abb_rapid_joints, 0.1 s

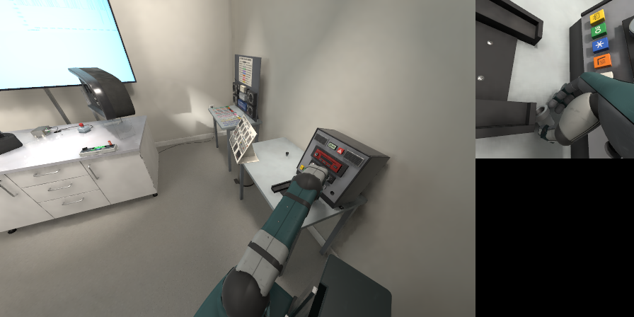R joints 89 67 55 36 -26, 65 -701 36, -27 20 -94, 36 -89 -29, 33, tips 15 23 124, 21 71 125, 4 71 125. Torso joints 600. Base. Head -50 36. Camera -4 105 808, 52 -62 -58, -77 -64 0
MoveAbsJ [89.4,66.7,55.1,36.2,-26.4], vmax, fine, tool0;
g_MoveTo 33.3;
Set_thumb [15.3,22.7,123.9];
Set_index [21.3,71.0,125.1];
Set_middle [4.1,71.1,125.0];
Set_torso [599.8];
Set_base [0.0,0.0,0.0];
Set_head [-50.0,35.6];

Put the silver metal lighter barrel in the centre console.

MoveAbsJ [89.5,66.9,55.4,35.7,-26.4], vmax, fine, tool0;
Set_thumb [15.4,22.6,123.9];
Set_head [-50.1,35.6];
